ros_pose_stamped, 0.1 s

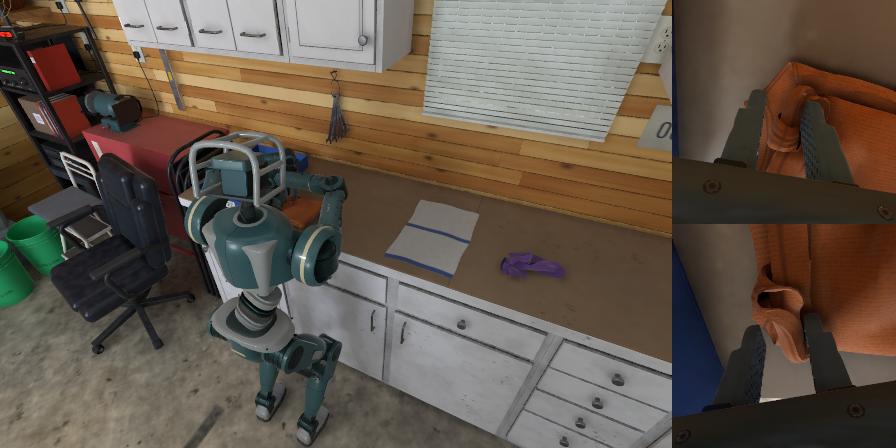R 397 234 32, 16 27 -95, -2 -96 -28, 30. L 527 226 34, 5 12 -99, -4 -99 -12, 27. Base. Camera -599 -661 984, 67 39 -63, 47 -88 -5
right_pose: {position: {x: 0.3969, y: 0.2341, z: 0.0320}, orientation: {x: -0.987, y: 0.021, z: -0.078, w: 0.138}}
right_gripper: {position: 0.0298}
left_pose: {position: {x: 0.5273, y: 0.2257, z: 0.0339}, orientation: {x: -0.998, y: 0.022, z: -0.025, w: 0.060}}
left_gripper: {position: 0.0271}
base: {forward: 0.0000, left: 0.0000, turn_left: 0.000}

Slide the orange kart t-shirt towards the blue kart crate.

right_pose: {position: {x: 0.3972, y: 0.2385, z: 0.0350}, orientation: {x: -0.987, y: 0.021, z: -0.078, w: 0.138}}
right_gripper: {position: 0.0310}
left_pose: {position: {x: 0.5273, y: 0.2311, z: 0.0369}, orientation: {x: -0.998, y: 0.022, z: -0.025, w: 0.060}}
left_gripper: {position: 0.0305}
base: {forward: 0.0000, left: 0.0001, turn_left: 0.000}
